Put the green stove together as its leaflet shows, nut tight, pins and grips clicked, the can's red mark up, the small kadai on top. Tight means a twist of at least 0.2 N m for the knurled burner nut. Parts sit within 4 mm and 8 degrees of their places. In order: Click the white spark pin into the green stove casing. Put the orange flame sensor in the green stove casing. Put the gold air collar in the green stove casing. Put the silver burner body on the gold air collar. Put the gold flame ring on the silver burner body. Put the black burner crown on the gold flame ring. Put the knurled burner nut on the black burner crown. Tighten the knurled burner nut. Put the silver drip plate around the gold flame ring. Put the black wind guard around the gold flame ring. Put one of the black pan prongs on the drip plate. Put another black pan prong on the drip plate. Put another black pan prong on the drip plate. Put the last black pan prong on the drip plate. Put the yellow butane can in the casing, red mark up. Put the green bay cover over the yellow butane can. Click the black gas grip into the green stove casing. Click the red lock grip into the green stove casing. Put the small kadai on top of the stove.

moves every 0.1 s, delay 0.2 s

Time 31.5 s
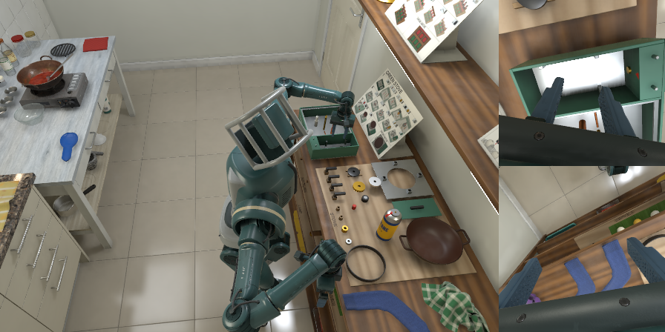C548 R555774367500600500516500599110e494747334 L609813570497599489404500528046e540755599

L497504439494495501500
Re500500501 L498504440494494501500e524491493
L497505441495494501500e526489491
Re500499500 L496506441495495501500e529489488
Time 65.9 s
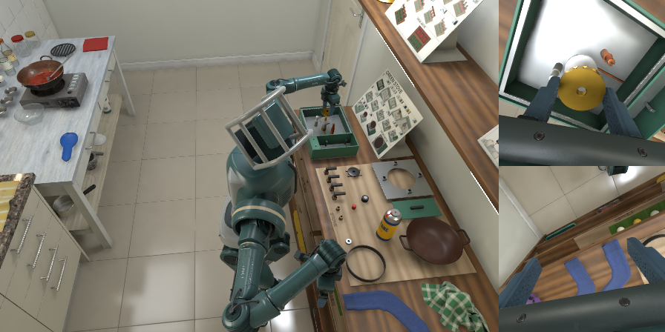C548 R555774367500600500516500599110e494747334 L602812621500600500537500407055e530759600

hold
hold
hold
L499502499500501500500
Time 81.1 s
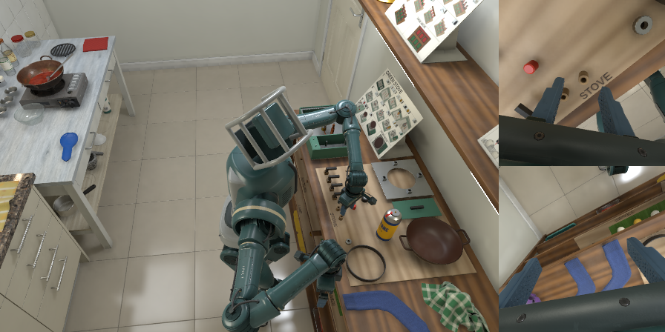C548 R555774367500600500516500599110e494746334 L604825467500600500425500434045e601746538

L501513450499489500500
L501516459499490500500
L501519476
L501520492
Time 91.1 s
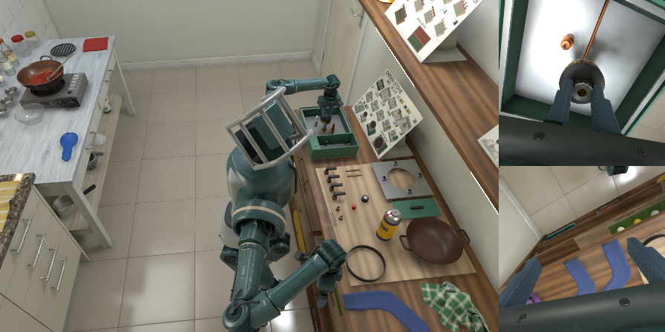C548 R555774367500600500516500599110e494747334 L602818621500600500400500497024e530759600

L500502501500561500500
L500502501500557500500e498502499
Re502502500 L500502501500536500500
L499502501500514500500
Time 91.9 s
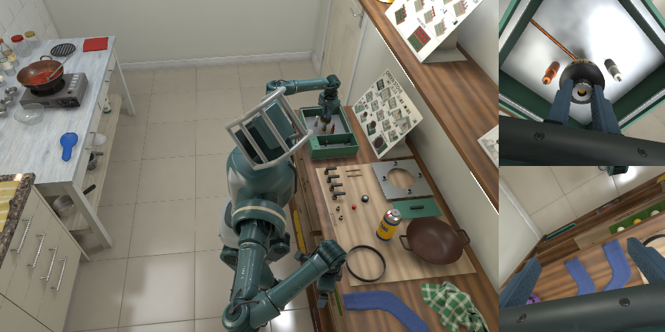C548 R555774367500600500516500599110e494747334 L602818621500600500442500582024e530760600

L499502501500499500512
hold
L501499500
L501499500500496500500
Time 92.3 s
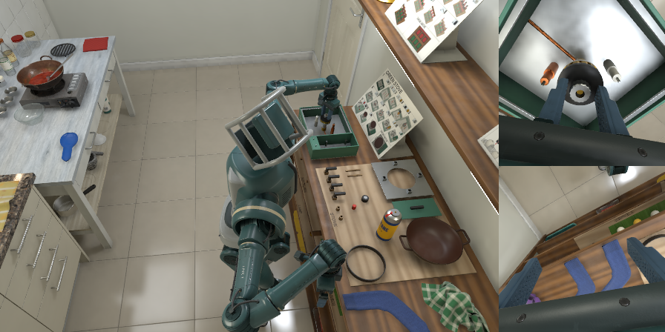C548 R555774367500600500516500599110e494747334 L601819621500600500442500581036e529760600

L501499500500477500500
L500500500500455500500
L500500500500444500500
L500500500500441500500
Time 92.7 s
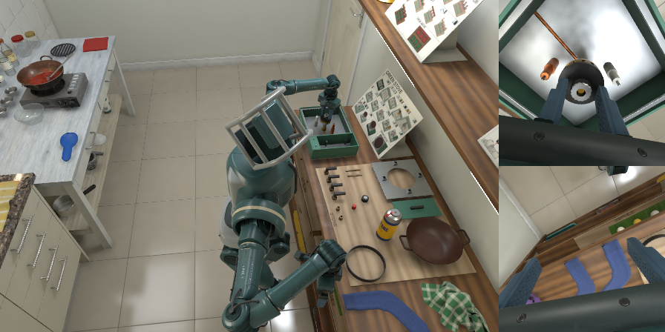C548 R555774367500600500516500599110e494747334 L602818621500600500419500559036e530759600

L500499500500441500500e498502499
Re501501500 L499500500500440500500
L500500499500441500500
L500500499500441500500
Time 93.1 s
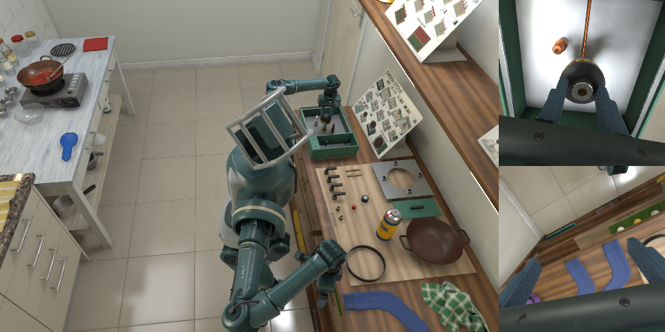C548 R555774367500600500516500599110e494746334 L602818621500600500402500479036e530760600

L500499499500442500500
L499500500500441500500
L500500500500441500500e498502499
L500500500500441500500
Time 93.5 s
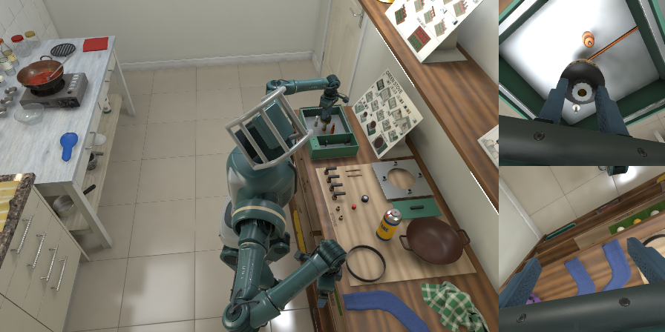C548 R555774367500600500516500599110e494747334 L602818621500600500451500413036e529759600

L501500500500441500500
L500500500500442500500
L500500500500442500500e500502500
L500500500500441500500
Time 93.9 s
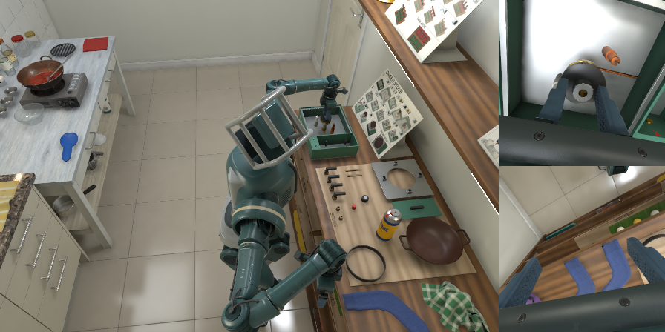C548 R555774367500600500516500599110e494746334 L602818621500600500532500405036e530759600

L500500500500440500500
L500500500500441500500e500500500
L500499500500441500500
L500500500500441500500
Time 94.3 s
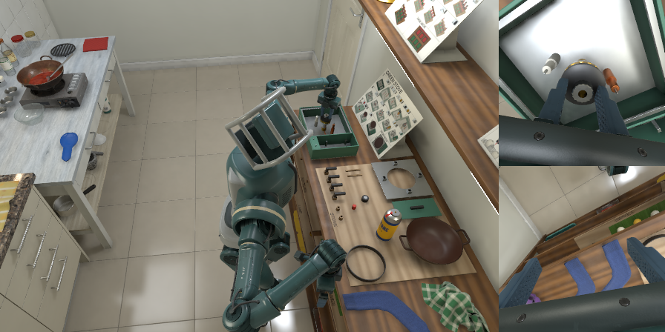C548 R555774367500600500516500599110e494747334 L602818621500600500592500462036e529759600

L500500500500441500500e501501500
L500500500500441500500
L500500500500441500500
L499500499500441500500e501502500
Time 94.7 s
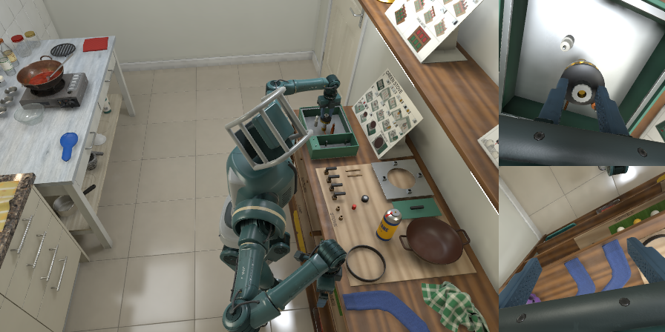C548 R555774367500600500516500599110e494747334 L602818621500600500590500544036e529760600

L500499499500441500500
L500499500500445500500
L500500500499465500500
L500500500499486500500
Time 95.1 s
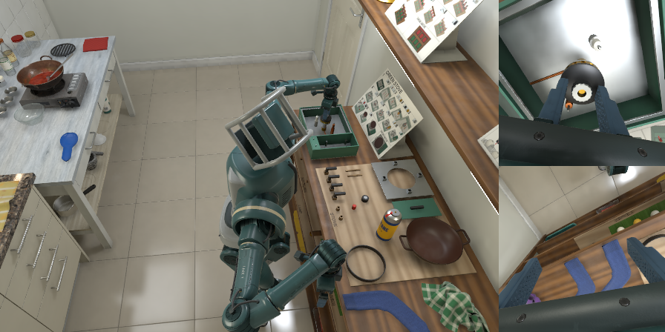C548 R555774367500600500516500599110e494747334 L601818621500600500529500596036e529760600

hold
hold
L500500500500500500464
hold
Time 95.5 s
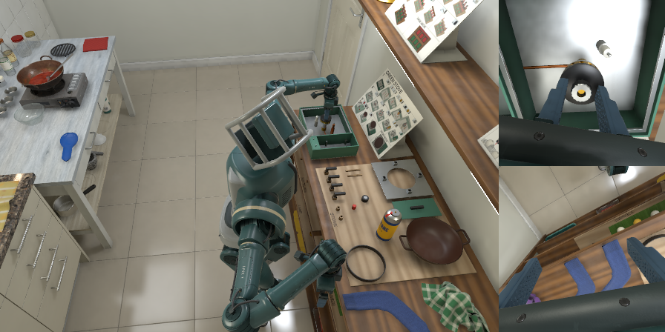C548 R555774367500600500516500599110e494747334 L601818621500600499517501599036e529760600

hold
hold
L500500500500504500500
L500500500501524500500e501502500
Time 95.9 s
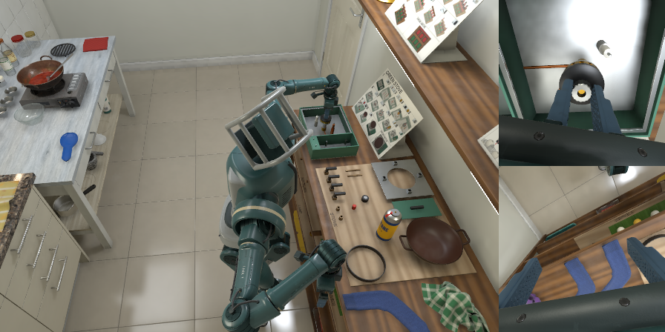C548 R555774367500600500516500599110e494747334 L601818621500600499516501599024e529760600

L500500500501545500500
L500500500500556500500
L500501500500558500500e501500500
L500500500500559500500
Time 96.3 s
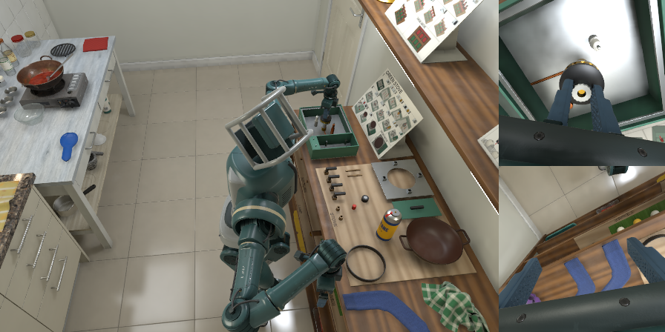C548 R555774368500600500516500599110e494746334 L601818621500600500564500577024e529760600

L500500500500559500500
L500500499500559500500e498502499
Re501503499 L500500499500559500500
L499500499500559500500
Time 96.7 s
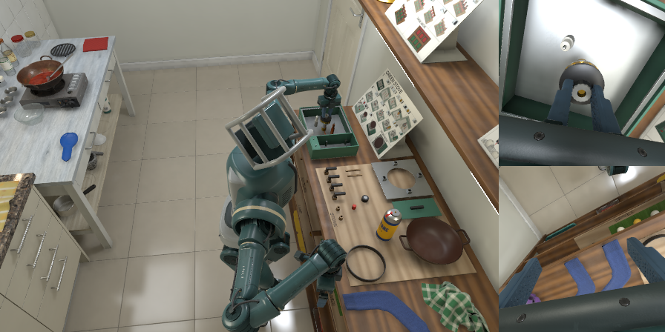C548 R555774367500600500516500599110e494746334 L602818621500600500600500503024e530760600

L499500499500559500500
L499500499500558500500
L499500499500559500500
L498500499500559500500e499502500
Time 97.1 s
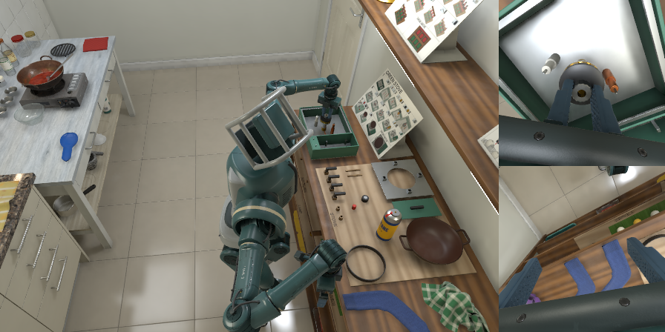C548 R555774367500600500516500599110e494747334 L602818621500600501569500427024e529760600

L498500500500558500500
L498500500500558500500
L498500500500559501500
L498500501500559501500e502500500
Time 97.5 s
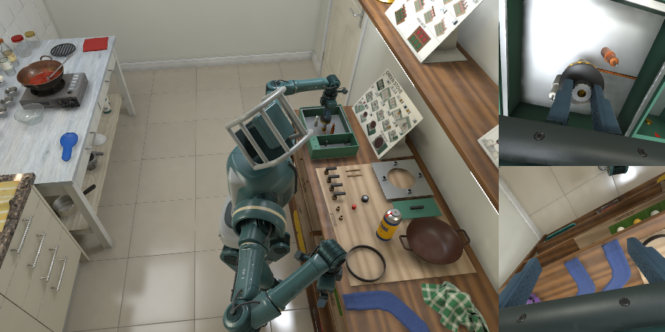C548 R555774367500600500516500599110e494748334 L602818621501600500491500400024e529759600

L498500501500559501500
L498500501500559500500
L498500501500559500500e500501500
L498500501501558500500
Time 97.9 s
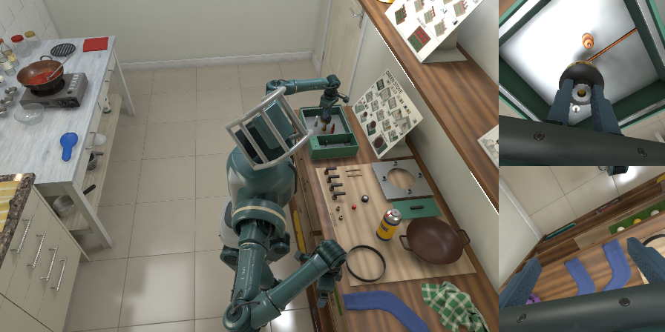C548 R555774367500600500516500599110e494748334 L602818621501600499419500441024e529759600

L499500501501558500500
L499500502501558500500e501500500
L499500502500559500500
L499500502500559500500
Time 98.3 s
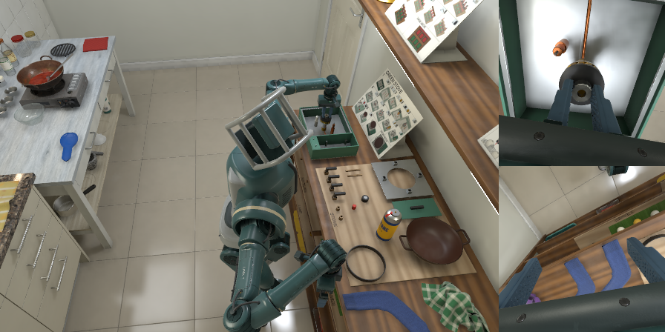C548 R555774367500600500516500599110e494748334 L602818621501600499402501520024e529759600

L500500501501555500500e501501500
L500500501501535500500
L500500501501514500500
hold
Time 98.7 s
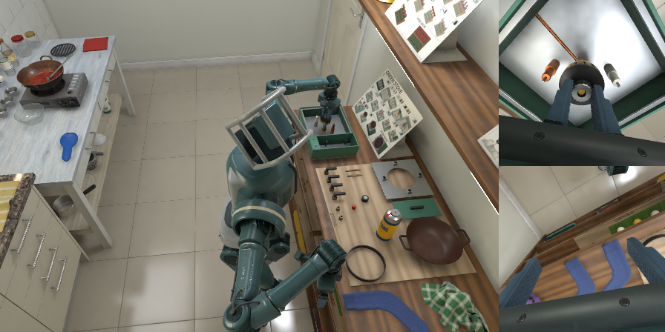C548 R555774367500600500516500599110e494748333 L601818621500600499440501580024e529759600

L500500501500500500500
hold
hold
L500500501500500500515
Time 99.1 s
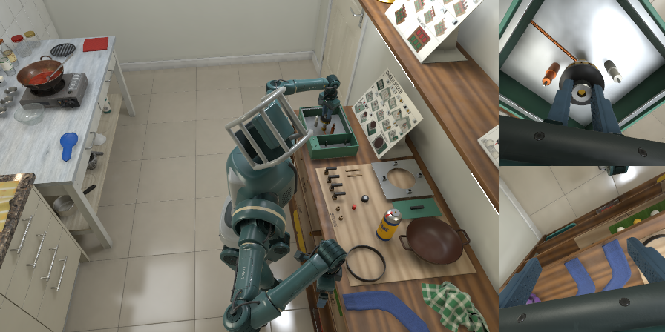C548 R555774367500600500516500599110e494748333 L601818621500600499442501581024e529759600

L500500501500500500512
hold
hold
L500500500501496500500
